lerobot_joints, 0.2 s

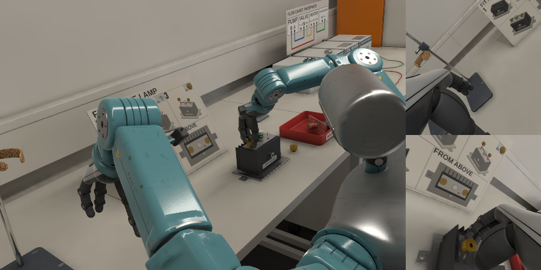R joints 147 36 -108 106 85 -91 94, 573 -189 108, 0 0 -100, 88 -48 0, 21, tips 14 28 125, 24 64 125, 6 64 125. L joints 38 119 17 107 117 -81 23, 429 398 232, 0 0 -100, -100 0 0, 96, tips 15 12 123, 21 -106 124, 4 -106 125. Torso joints 140. Base. Camera -79 705 603, 63 -67 -39, -75 -65 -10
{"right_j1.pos": 146.6, "right_j2.pos": 35.7, "right_j3.pos": -107.6, "right_j4.pos": 105.8, "right_j5.pos": 85.0, "right_j6.pos": -90.9, "right_j7.pos": 93.6, "right_grip.pos": 22, "right_thumb_x.pos": 14.2, "right_thumb_y.pos": 27.9, "right_thumb_z.pos": 124.6, "right_index_x.pos": 24.2, "right_index_y.pos": 63.6, "right_index_z.pos": 125.3, "right_middle_x.pos": 5.8, "right_middle_y.pos": 64.3, "right_middle_z.pos": 125.2, "left_j1.pos": 38.1, "left_j2.pos": 119.3, "left_j3.pos": 17.5, "left_j4.pos": 106.7, "left_j5.pos": 116.9, "left_j6.pos": -81.4, "left_j7.pos": 23.3, "left_grip.pos": 100, "left_thumb_x.pos": 15.1, "left_thumb_y.pos": 12.0, "left_thumb_z.pos": 123.1, "left_index_x.pos": 21.2, "left_index_y.pos": -105.7, "left_index_z.pos": 124.2, "left_middle_x.pos": 4.1, "left_middle_y.pos": -106.2, "left_middle_z.pos": 125.3, "t1.pos": 140.1, "forward.pos": 0.0, "left.pos": 0.0, "turn_left.pos": 0.0}

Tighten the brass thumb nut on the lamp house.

{"right_j1.pos": 144.2, "right_j2.pos": 44.9, "right_j3.pos": -104.0, "right_j4.pos": 109.1, "right_j5.pos": 85.0, "right_j6.pos": -78.0, "right_j7.pos": 66.5, "right_grip.pos": 27, "right_thumb_x.pos": 13.2, "right_thumb_y.pos": 25.4, "right_thumb_z.pos": 124.1, "right_index_x.pos": 24.2, "right_index_y.pos": 66.6, "right_index_z.pos": 124.8, "right_middle_x.pos": 5.8, "right_middle_y.pos": 67.1, "right_middle_z.pos": 124.6, "left_j1.pos": 38.0, "left_j2.pos": 119.4, "left_j3.pos": 17.5, "left_j4.pos": 106.7, "left_j5.pos": 116.9, "left_j6.pos": -81.4, "left_j7.pos": 23.3, "left_grip.pos": 100, "left_thumb_x.pos": 15.1, "left_thumb_y.pos": 11.9, "left_thumb_z.pos": 123.1, "left_index_x.pos": 21.2, "left_index_y.pos": -105.6, "left_index_z.pos": 124.3, "left_middle_x.pos": 4.1, "left_middle_y.pos": -106.1, "left_middle_z.pos": 125.3, "t1.pos": 140.3, "forward.pos": 0.0, "left.pos": -0.2, "turn_left.pos": 0.0}
